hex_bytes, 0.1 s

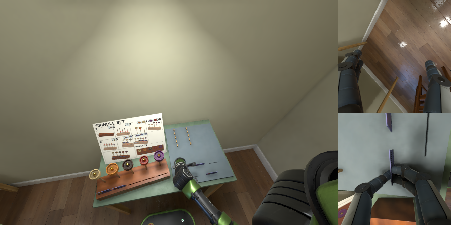R 82 878 299, 14 96 22, 19 20 -96, 0, tips 0 -12 146, 12 2 142, -12 2 142. L -750 890 -111, -33 91 25, 67 42 -61, 126, tips 0 75 145, 12 -74 147, -12 -74 147. Base. Head -9 49. Camera 1717, 0 75 66, 100 0 0

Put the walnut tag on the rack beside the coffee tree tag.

8037FA7F5800800800FFE800800800800800800800800800800800800800800800000800800800800800800800800800800800800800800
